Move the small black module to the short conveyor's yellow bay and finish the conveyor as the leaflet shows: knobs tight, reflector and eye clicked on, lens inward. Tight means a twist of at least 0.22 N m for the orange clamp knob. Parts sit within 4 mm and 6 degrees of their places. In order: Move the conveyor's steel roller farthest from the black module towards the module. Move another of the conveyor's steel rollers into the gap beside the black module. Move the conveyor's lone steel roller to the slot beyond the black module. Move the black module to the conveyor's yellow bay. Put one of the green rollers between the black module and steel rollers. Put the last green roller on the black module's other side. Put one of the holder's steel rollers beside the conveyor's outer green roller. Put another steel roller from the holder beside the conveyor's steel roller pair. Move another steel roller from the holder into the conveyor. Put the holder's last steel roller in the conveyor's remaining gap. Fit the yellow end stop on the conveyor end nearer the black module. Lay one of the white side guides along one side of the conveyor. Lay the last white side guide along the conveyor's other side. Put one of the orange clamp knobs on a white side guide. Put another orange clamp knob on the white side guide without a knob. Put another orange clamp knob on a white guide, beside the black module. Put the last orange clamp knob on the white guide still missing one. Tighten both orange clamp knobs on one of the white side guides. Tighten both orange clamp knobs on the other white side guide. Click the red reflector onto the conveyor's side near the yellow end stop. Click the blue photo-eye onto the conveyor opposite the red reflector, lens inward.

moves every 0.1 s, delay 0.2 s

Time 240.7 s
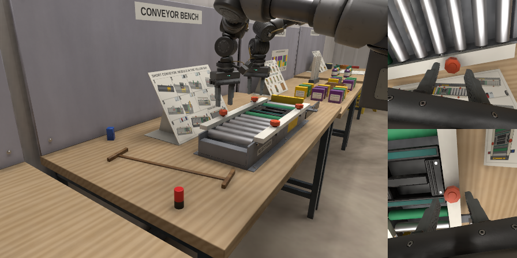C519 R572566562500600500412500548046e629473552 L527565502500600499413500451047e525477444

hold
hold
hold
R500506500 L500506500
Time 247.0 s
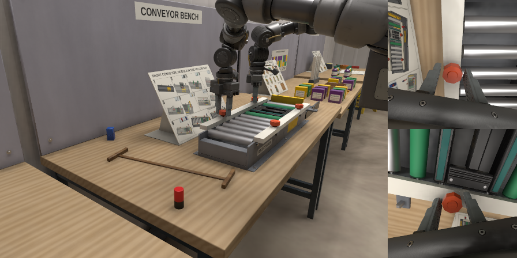C519 R572574562500600500492500400041e629482554 L527574502500600500573500432041e526479445

R501500500500437500500e499497499 L500500500500437500500e497509498
R500499500500437500500e501502501 L500500500500437500500e500502501
R500500500500437500500e501503501 L501500500500437500500e501500502
R501500500500437500500e500500500 L501500500500438500500e501499501
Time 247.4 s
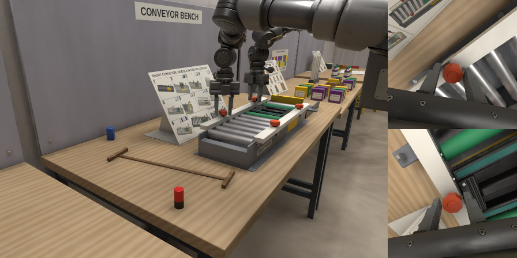C519 R572574562500600500572500431041e628478553 L527574502500600500599500514041e524484444

R500500500500437500500e500500500 L500500500500437500500e500500500
R500499500500437500500e500500500 L500499499500437500500e500501500
R500500500500437500500 L500500499500437500500e500500500
R500500500500437500500e500499500 L500500500500437500500e501499501
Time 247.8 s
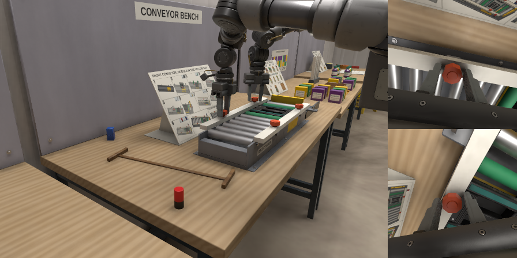C519 R572574562500600500599500513041e628479553 L527574502500600500551500586041e524484444

R500499499500438500500e501502501 L500500500500438500500e500501501
R501500500500437500500e502504502 L501500500500437500500e500501501
R500500500500437500500 L500500500500437500500e501500501
R500500500500438500500e500499500 L500499500500437500500e501499501
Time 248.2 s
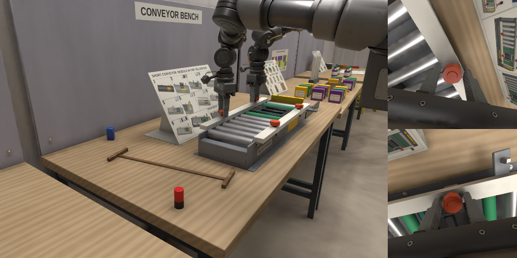C519 R572574562500600500552500585041e628479553 L527574502500600500466500594041e524484444

R500500499500437500500e501501501 L500500499500437500500e501499501
R500500500500438500500e501501501 L500500499500438500500e500501500
R500500501500437500500e500499500 L500500500500437500500e500502500
R500499500500438500500e501500501 L500499500500438500500e500499499
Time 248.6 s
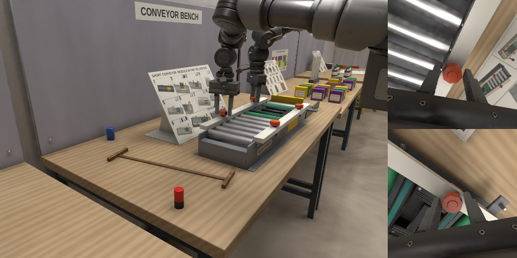C519 R572574562500600500467500594041e628479553 L527574502500600500405500532041e524484444

R500500499499448500500 L500500500500448500500
R500500499500460500460 L501500500500461500460e499502499
R500499500500477500500 L500500500500478500500
L500500500500491500500
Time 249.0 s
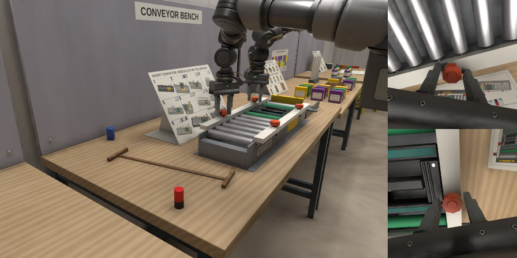C519 R572574562500600500408500539041e628479553 L527574502500600500412500452041e524484445

hold
hold
hold
hold
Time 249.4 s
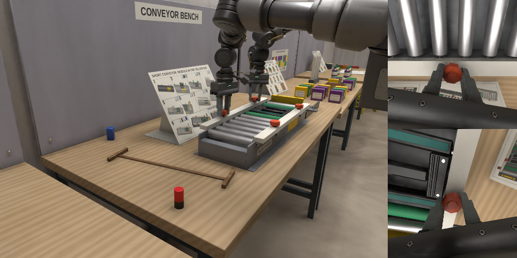C519 R572574562500600500402500520030e627477552 L527574502500600500424500435030e524485445

hold
R500500501500520500500 L500500500500520500500
R500500501500541500500 L500500500500541499500
R500500501500555500500 L500500500500555500500
R500500501500560500500 L500500500500560500500e505485502
R500500500500562500500 L500500500500562499500
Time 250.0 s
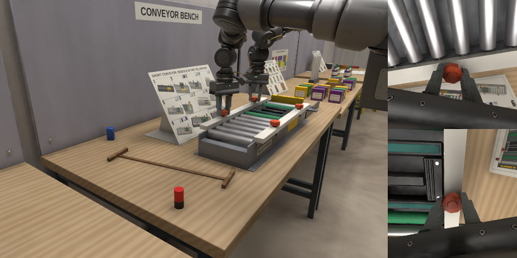C519 R572574562500600500411500545030e628479553 L527574502500600500409500458030e525484445

R500500500500563500500 L500500500500563500500
R500500500500563500500e501507502 L500500499500563500500
R500500500500563500500e501501501 L500500499500563500500e505491503
R500500500500563500500e500500500 L500500500499563500500e503497502
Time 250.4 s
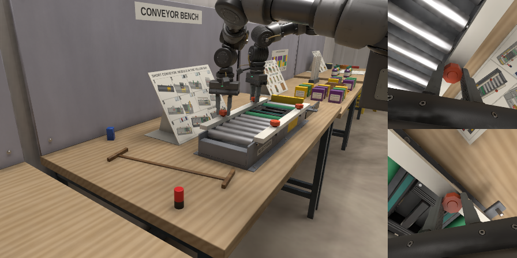C519 R572574562500600500476500597030e629485555 L527574502500600500409500541030e527478445

R501500500500562500500e500500500 L500500500499562500500e500501500
R501500500500563500500e500500500 L500500500500563500500e500501501
R500500500500563500500e500501500 L500500500500563500500e501499501
R500500500500563500500e499500499 L500500500500563500500e501499501
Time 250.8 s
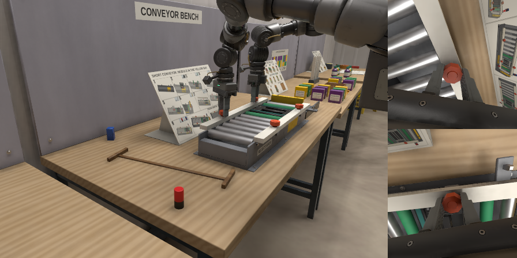C519 R572574562500600500561500580030e629485555 L527574502500600500475500597030e528476446

R500500500500563500500e499499499 L500500500500563500500e500501501
R500500500500563500500e500501500 L500500500500562500500e499502500
R500500500500563500500e500501500 L500500500500563500500e500500500
R500500500500563500500e499500499 L500500500500563500500e501500501
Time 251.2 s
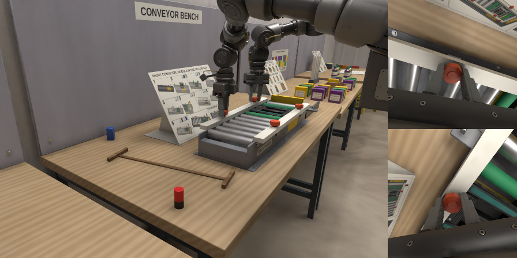C519 R572574562500600500600500503030e629485555 L527574502500600500560500580030e528476446

R500500500500562500500e499500499 L500500500500563500500e500500500
R500500500500563500500e499499499 L500500500500563500500e500501500
R500500500500563500500e500501500 L500500500500563500500e500499500
R500500500500563500500e500501500 L500500500500563500500e500500500
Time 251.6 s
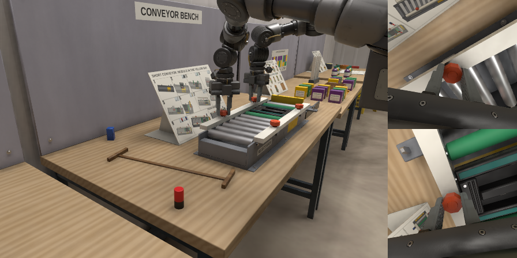C519 R572574562500600500565500424030e629485555 L527574502500600500600500504030e528476446

R500500500500563500500e500499500 L500500500500563500500e500500500
R500500500500563500500e500501500 L500500500500563500500
R500500500500561500500e500501500 L500500500500561500500
R500500500500553500500 L500500500500553500500
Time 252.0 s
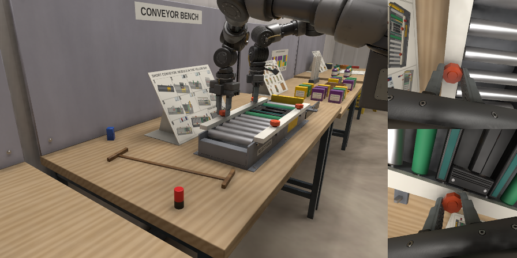C519 R572574562500600500482500402030e629485555 L527574502500600500566500425030e528476446

R500500500500539500500 L500500500500539500500
R500500500500522500500 L500500500500522500500
hold
hold
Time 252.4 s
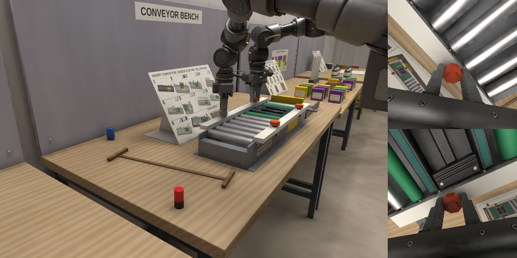C519 R572574562500600500421500439030e629487555 L527574502500600500499500400030e531472448

hold
R500500500500500500511 L500500500500500500511
hold
hold
hold
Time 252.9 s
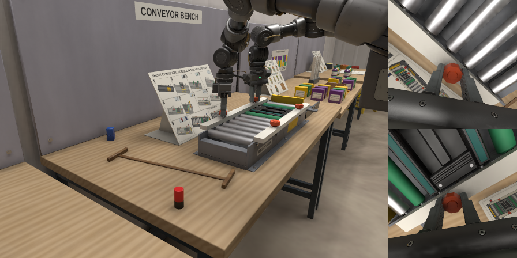C519 R572574562500600500416500445030e629488556 L527574502500600500491500400030e531471448

R500500500
R500500500
R500500500500489500500e501495500 L500500499500489500500
R500500500500471500500 L500500499500470500500
R500499500500454500500 L500500500500453500500
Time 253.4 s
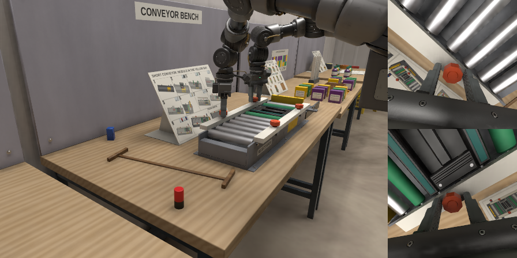C519 R572574562500600500416500445041e629488556 L527574502500600500491500400041e531471448

R500500500500443500500e499487497 L500500500500443500500
R500500499500438500500 L500500500500439500500
R500499500500437500500 L500500500500437500500
R500499500500437500500 L500500499500437500500
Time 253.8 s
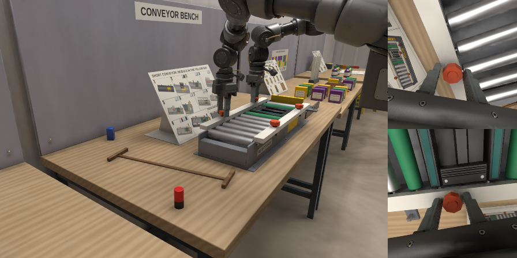C519 R572575562500600500459500409041e629484555 L527574502500600500547500412041e529475447

R500499500500437500500 L500500500500438501500
R500500499500437500500e498497498 L500500500500438501500
R500500500500438500500e501503501 L500500500500438500500e496510498
R501501500500438500500e501504502 L500500500500437500500e498506499
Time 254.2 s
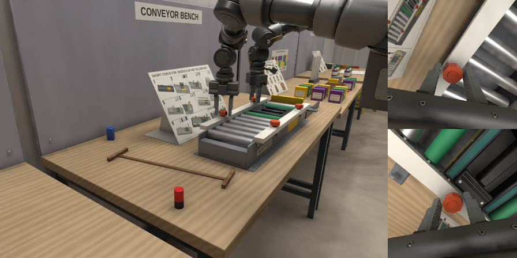C519 R572574562500600500546500411041e628479553 L527574502500600500598500481041e525482445

R501500501500437500500 L501500500500437500500e500500500
R500499500500437500500e500499500 L501500500500437500500e501498500
R500499499500438500500e501502501 L501500499500438500500
R500500499500437500500e501501501 L500499500500437500500e500501500
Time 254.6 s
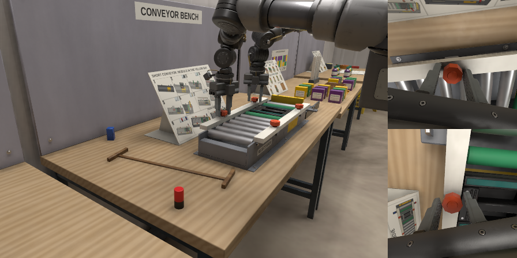C519 R572575562500600500598500480041e628479553 L527574502500600500576500564041e524484444

R500500501500437500500e500499500 L499500500500437500500e501497500
R500500500500437500500e500500500 L500500501500438500500e502498502
R500500500500438500500e501502501 L501500500500438500500e501501501
R500500500500438500500 L501500500500438500500e500501500
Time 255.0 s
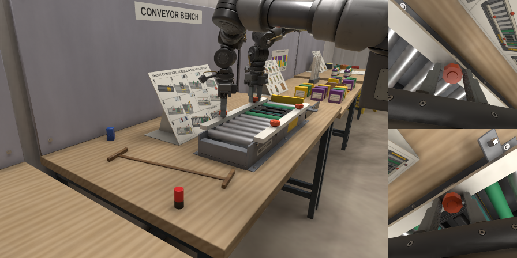C519 R572574562500600500577500564041e628479553 L527574502500600500498500600041e524484444

R500500500500438500500e500499500 L500500499500437500500e500501500
R500499499500437500500e501501501 L500500499500436500500e500500500
R501500500500437500500e502502502 L500500499500437500500e501498501
R500500501500437500500e500499500 L500500500500438500500e500501500
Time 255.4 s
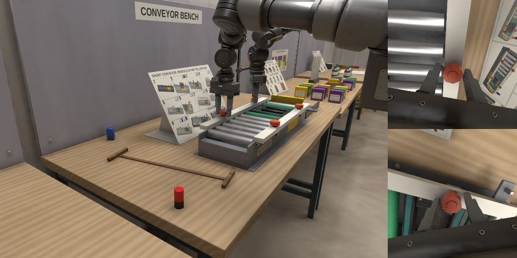C519 R572574562500600500500500600041e627479553 L527574502500600500422500562041e524484444

R500500500500437500500e500499500 L500499500500438500500e500500500
R500500499500443500500 L500500500500443500500
R500500499500454500500 L500500500500454500500
R500499500500469500460 L500500500500469499460e498504498
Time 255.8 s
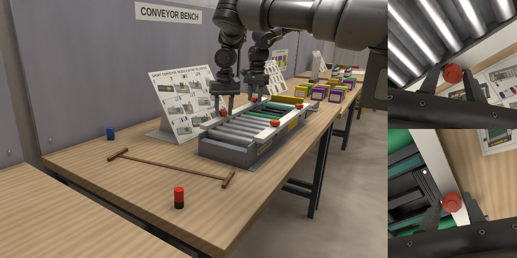C519 R572575562500600500422500563041e628479553 L527574502500600500402500478041e524485444

L500499500500485500500
R500499500500497500500
L501500500500500500500
hold
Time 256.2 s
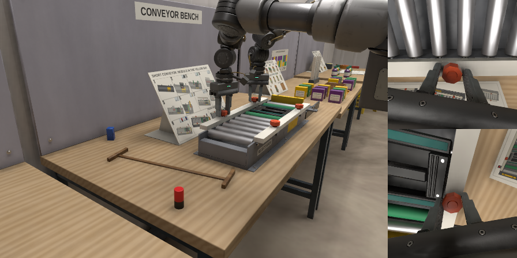C519 R572575562500600500402500521031e627477552 L527574502500600500423500436040e524486444

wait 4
R500499500
hold
R500498500
hold
hold
R500498500500519500500 L500500500500520500500
R500498500500540500500 L500500500500540500500
R500498500500554500500 L500500500500554500500
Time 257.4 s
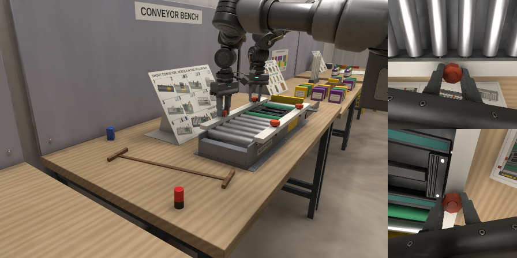C519 R572575562500600500402500521030e627477552 L527574502500600500423500436030e524486444

R500498500500559500500 L500500500500559500500e504485501
R500498500500562500500 L500500499500562500500
R500498500500564501500 L500500499500564499500
R500498500500563500500 L500500499500563500500
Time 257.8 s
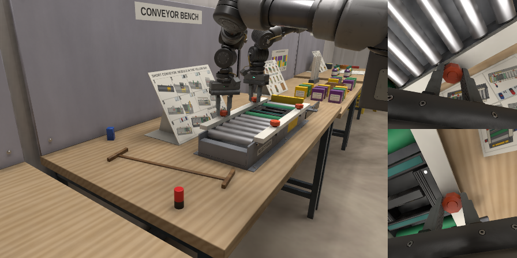C519 R572575562500600500436500577030e628481554 L527574502500600500400500498030e525482445

R500498500500563500500e502504502 L500500499500563500500
R500498500500562500500e501498500 L500500499500562500500e503494502
R500498500500563500500e500496499 L500500500500563500500e502498502
R500498500500563500500e501499500 L500500500500563500500e500501501
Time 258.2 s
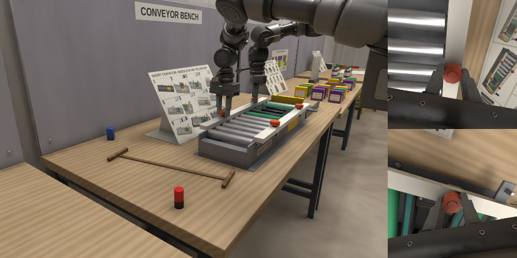C519 R572575562500600500520500598030e629486555 L527575502500600500436500577030e528477446

R500498500500562500500e500499500 L500500500500562500500e500502501
R500499500500563500500e500499500 L500500500500562500500
R500499500500563500500e500499500 L500500500500563500500e501500501
R500499500500563500500e500498499 L500500500500564500500e499503500
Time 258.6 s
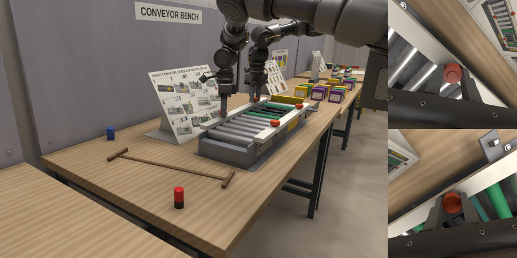C519 R572575562500600500589500546030e629486555 L527575502500600500519500598030e528476446

R500499500500563500500 L500500500500563500500e499503500
R500499500500563500500e500501500 L500500500500563500500e501499501
R500499500500563500500e499497499 L500500500500563500500e501499501
R500499500500562500500e499496499 L500500500500563500500e500501500
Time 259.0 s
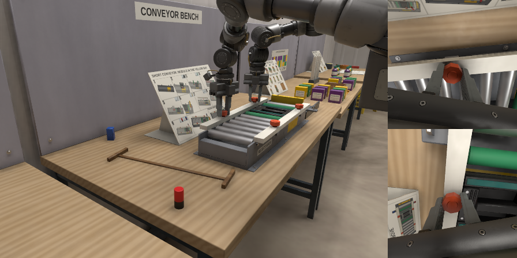C519 R572575562500600500596500470030e629486555 L527575502500600500583500556030e528476446

R500499500500562500500e500500500 L500500500500563500500e500501500
R500499500500563500500e500500500 L500500500500563500500e501499501
R500499500500564500500e499500500 L500500500500563500500e501499500
R500499500500563500500e499500500 L500500500500562500500e500501500
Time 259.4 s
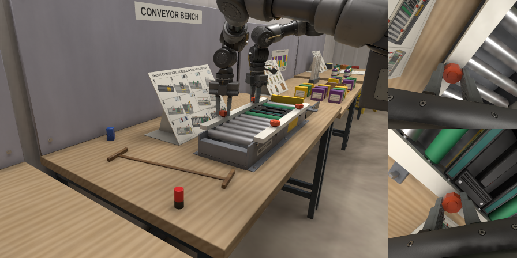C519 R572575562500600500527500404030e629485555 L527575502500600500592500461030e528476446

R500499500500562500500 L500500500500562500500
R500499500500552500500 L500500500500552500500
R500498500500539500500e501503501 L500500500500540500500
R500498500500522500500 L500500500500522500500
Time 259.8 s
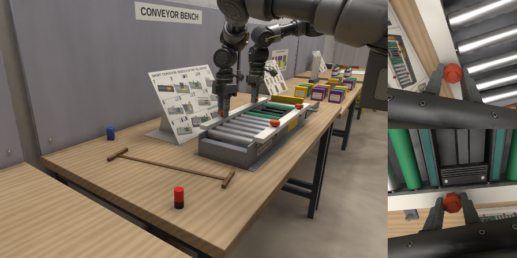C519 R572575562500600500443500418030e629486556 L527575502500600500529500404030e529475447

hold
hold
L500500500500500500500
hold
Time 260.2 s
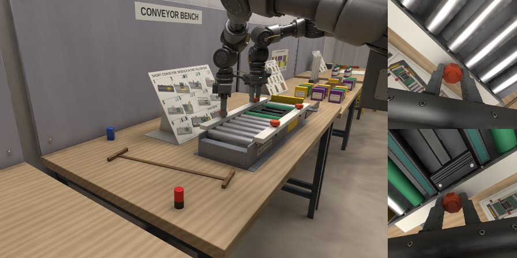C519 R572575562500600500417500445030e629488556 L527575502500600500492500400030e530473447

R500498500500500500511 L500500500500500500511
hold
hold
hold
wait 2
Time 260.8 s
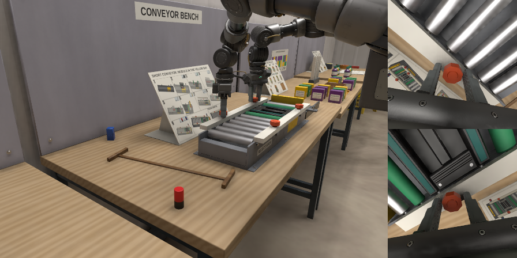C519 R572574562500600500417500445041e629487556 L527575502500600500492500400041e530473447

R501501499500489500500 L500499499500489500500
R500500499500470500500e499492498 L500499499500471500500
R500500500500453500500 L500500500500454500500
R500499500500443500500 L501500500500443500500
R500500500500439500500e498486496 L500500500500438500500
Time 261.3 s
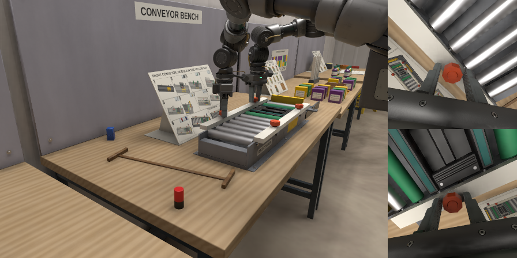C519 R572575562500600500428500430041e629486555 L527575502500600500510500400041e529474447

R500499500500438500500 L500500500500437500500
R500499500500437500500 L500500500500437500500
R500499500500437500500e498493497 L500500499500437501500
R500500500500437500500e499499499 L500500500500437501500e496511498
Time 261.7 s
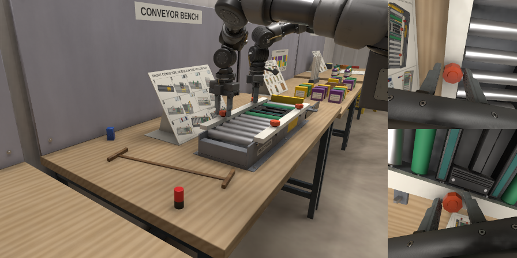C519 R572575562500600500503500400041e628481554 L527575502500600500580500441041e526480445

R500500500500437500500e500501500 L501500500500438500500e498507499
R501500500500437500500e500500500 L501500500500438500500e500502500
R501500500500437500500e500499500 L500500500500437500500e501500501
R500499499500437500500e500500500 L500500500500437500500e501500501
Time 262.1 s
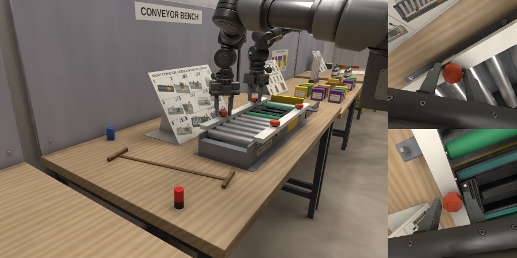C519 R572575562500600500580500440041e628479553 L527575502500600500597500525041e524485444

R500500500500437500500e500501501 L500500500500437500500e502499501
R500500500500437500500e500500500 L500500499500437500500e500501500
R500500500500437501500e500499500 L500499500500436500500e500500500
R500500500500437501500e501500501 L501500500500437500500e500499500
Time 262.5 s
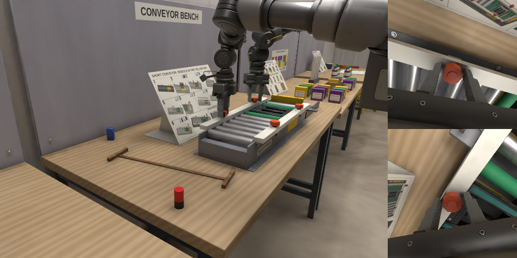C519 R572574562500600500597500524041e628479553 L527575502500600500542500591041e524485445

R500499500500437500500e500500500 L500500500500437500500e501499501
R500499500500437500500e499499499 L500500500500437500500e500500500
R500500500500437500500e500500500 L500500500500437500500e500501500
R500500500500438500500e501500500 L500499499500438500500e499500500
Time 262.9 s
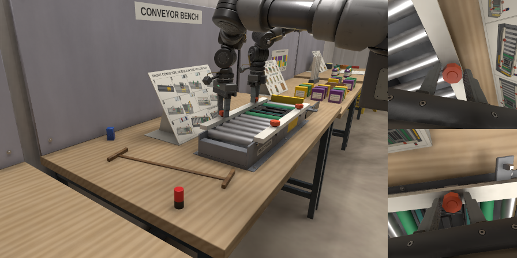C519 R572574562500600500542500591041e628479553 L527575502500600500455500589041e524484445

R500500499500437500500e501500501 L500500499500437500500e500501499
R500500499500437500500e501499500 L500500500500437500500e501499501
R500499500500437500500e501500501 L500500500500437500500e501502501
R500500500500443500500 L501500500500443500500e500500500
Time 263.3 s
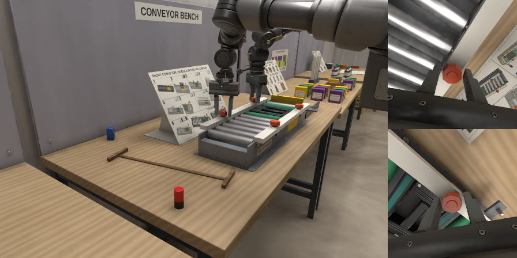C519 R572575562500600500456500590041e628479553 L527575502500600500402500521041e524485444

R500500500500454500500 L501500499500454500500
R500500500500470500460 L500499500500470500460e500500500
R501500500500485500500 L500500500500485500500
R500500500
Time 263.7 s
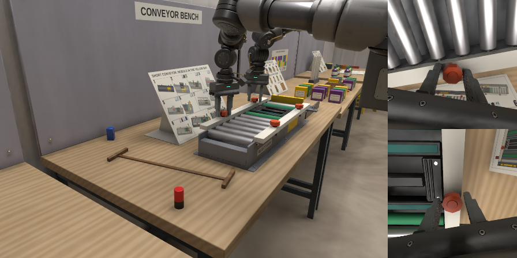C519 R572575562500600500405500532041e627478552 L527575502500600500416500446041e524485445

hold
hold
hold
hold
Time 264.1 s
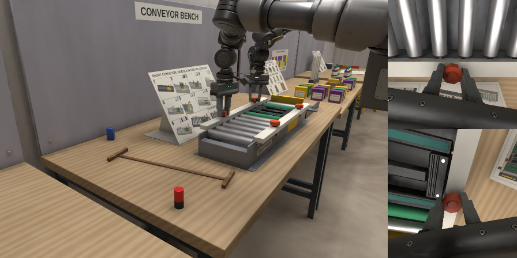C519 R572575562500600500402500519030e627477552 L527575502500600500424500435030e524485445

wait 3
R500500501
hold
hold
R500500501500518500500 L500500500500520500500
R500500501500538500500 L500500500500540500500
R500500501500551500500 L500500500500554500500
R500500501500555500500 L500500500500559500500e505485502
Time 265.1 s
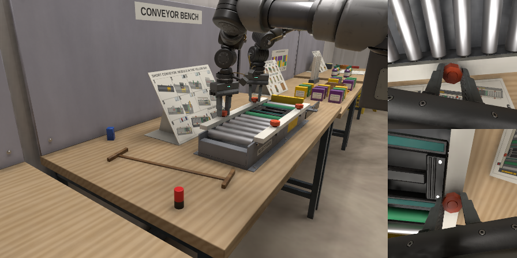C519 R572575562500600500406500535030e627478552 L527575502500600500413500450030e525485445

R500500501500558500500 L500500500500562500500
R500500501500559500500 L500500500500562500500
R500500501500559500500 L500500500500562500500
R500500501500559500500e503506503 L500500500500563500500
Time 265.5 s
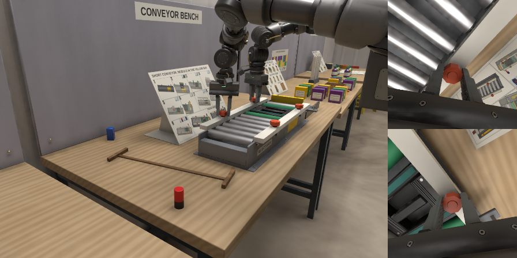C519 R572575562500600500458500591030e628483554 L527575502500600500405500531030e526480445

R500500501500558500500e501500501 L500500500500562500500e502497501
R500500501500558500500e501500500 L500500500500562500500e498503499
R500500500500558500500e501499500 L500500500500562500500e498503499
R500500500500558500500e500500500 L500500500500562500500e501499501
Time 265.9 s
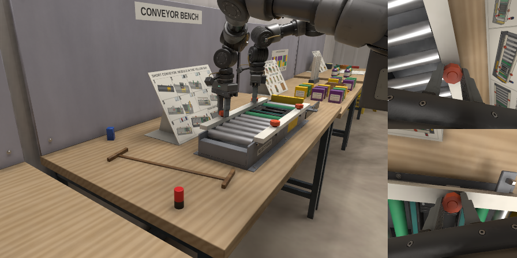C519 R572575562500600500539500592030e629486555 L527575502500600500463500593030e528476446

R500500500500558500500e500500500 L500500500500562500500e501499501
R500500500500558500500e500500500 L500500500500562500500e500501501
R500501500500558500500e500500500 L500500500500563500500e499502500
R500501500500558500500e500499500 L500500500500562500500e501500501
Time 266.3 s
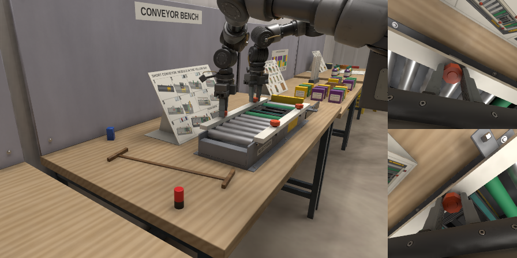C519 R572575562500600500594500534030e629486555 L527575502500600500548500587030e528476446

R500501500500558500500 L500500500500562500500e501500501
R500501500500558500500e500501500 L500500500500563500500e500500500
R500501500500558500500e500499500 L500500500500563500500e499501499
R500501500500558500500e499500500 L500500500500561500500e500501500
